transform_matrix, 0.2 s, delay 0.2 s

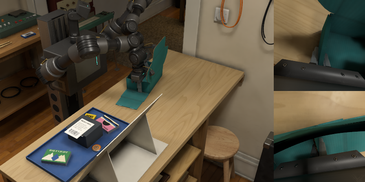R 523 -11 865, 6 1 -100, 19 -98 0, 2. L 455 189 870, 42 8 -90, 19 -98 0, 9. Base. Camera 1379 -1247 1879, -48 67 -56, 82 57 -1
right matrix: 0.980 0.192 0.057 0.523 0.192 -0.981 0.012 -0.011 0.058 -0.001 -0.998 0.865; gripper: 0.002
left matrix: 0.886 0.194 0.420 0.455 0.176 -0.981 0.082 0.189 0.428 0.001 -0.904 0.870; gripper: 0.009
base: 0.000 0.000 0.000

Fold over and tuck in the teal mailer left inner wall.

right matrix: 0.977 0.209 0.050 0.524 0.209 -0.978 0.008 -0.010 0.050 0.002 -0.999 0.862; gripper: 0.016
left matrix: 0.882 0.200 0.427 0.460 0.181 -0.980 0.086 0.189 0.436 0.002 -0.900 0.865; gripper: 0.007
base: 0.000 0.000 -0.001
